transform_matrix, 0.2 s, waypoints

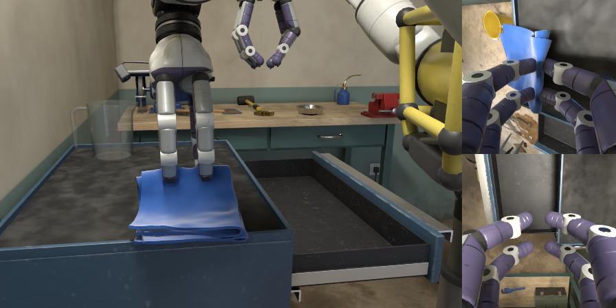R 500 -200 1217, -4 13 -99, 95 32 0, 20, tips 29 -23 234, 29 23 235, -29 23 235, -29 -23 234. L 588 282 1042, -16 44 -88, 28 -84 -47, 4, tips 29 15 232, 29 -14 232, -29 -17 233, -29 13 231. Camera 404 945 1242, 16 -96 -24, -99 -16 0
right matrix: -0.316 0.948 -0.039 0.500 0.939 0.318 0.131 -0.200 0.136 0.005 -0.991 1.217; gripper: 0.020; thumb: 0.029 -0.023 0.234; index: 0.029 0.023 0.235; middle: -0.029 0.023 0.235; ring: -0.029 -0.023 0.234
left matrix: 0.948 0.276 -0.161 0.588 0.319 -0.839 0.441 0.282 -0.013 -0.469 -0.883 1.042; gripper: 0.004; thumb: 0.029 0.015 0.232; index: 0.029 -0.014 0.232; middle: -0.029 -0.017 0.233; ring: -0.029 0.013 0.231

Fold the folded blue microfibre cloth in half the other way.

right matrix: -0.316 0.948 -0.038 0.500 0.939 0.318 0.134 -0.200 0.139 0.007 -0.990 1.217; thumb: 0.030 -0.023 0.235; ring: -0.029 -0.024 0.235
left matrix: 0.948 0.280 -0.153 0.599 0.319 -0.838 0.442 0.250 -0.005 -0.468 -0.884 1.027; gripper: 0.000; thumb: 0.029 -0.008 0.221; index: 0.029 0.020 0.213; middle: -0.029 0.021 0.213; ring: -0.029 -0.021 0.214
